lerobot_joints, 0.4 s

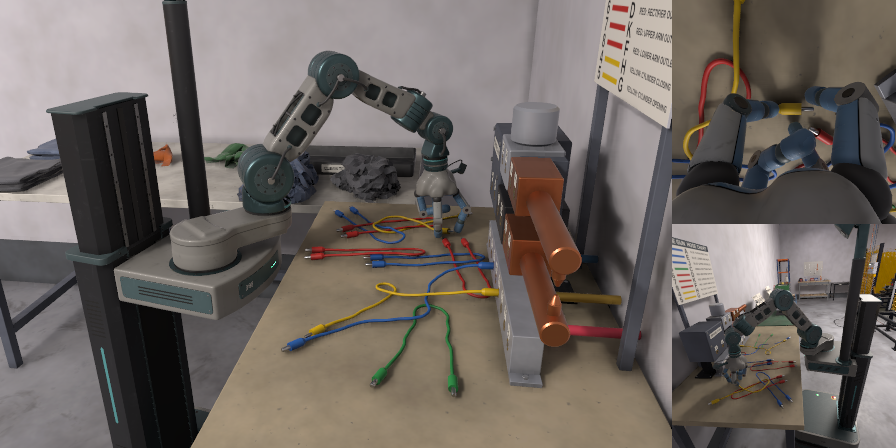R joints -59 20 31 95 2 50 114, 488 411 21, 7 2 -100, 24 -97 0, 25, tips 0 -23 157, 49 0 157, 0 22 159, 23 0 98. Torso joints 555. Base. Camera 758 -962 601, -35 86 -38, 93 36 -2
{"j1.pos": -59.3, "j2.pos": 20.1, "j3.pos": 31.0, "j4.pos": 95.3, "j5.pos": 2.5, "j6.pos": 49.6, "j7.pos": 113.6, "grip.pos": 16, "thumb_x.pos": 0.0, "thumb_y.pos": -22.7, "thumb_z.pos": 156.7, "index_x.pos": 49.4, "index_y.pos": 0.0, "index_z.pos": 157.5, "middle_x.pos": 0.0, "middle_y.pos": 21.8, "middle_z.pos": 159.1, "ring_x.pos": 23.4, "ring_y.pos": 0.0, "ring_z.pos": 98.3, "t1.pos": 555.1, "forward.pos": 0.0, "left.pos": 0.0, "turn_left.pos": 0.0}

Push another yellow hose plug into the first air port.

{"j1.pos": -59.3, "j2.pos": 20.0, "j3.pos": 31.3, "j4.pos": 95.3, "j5.pos": 2.6, "j6.pos": 49.6, "j7.pos": 113.5, "grip.pos": 13, "thumb_x.pos": 0.0, "thumb_y.pos": -18.8, "thumb_z.pos": 157.8, "index_x.pos": 49.5, "index_y.pos": 0.0, "index_z.pos": 158.0, "middle_x.pos": 0.0, "middle_y.pos": 21.9, "middle_z.pos": 159.4, "ring_x.pos": 23.5, "ring_y.pos": 0.0, "ring_z.pos": 99.0, "t1.pos": 555.0, "forward.pos": 0.0, "left.pos": 0.0, "turn_left.pos": 0.0}
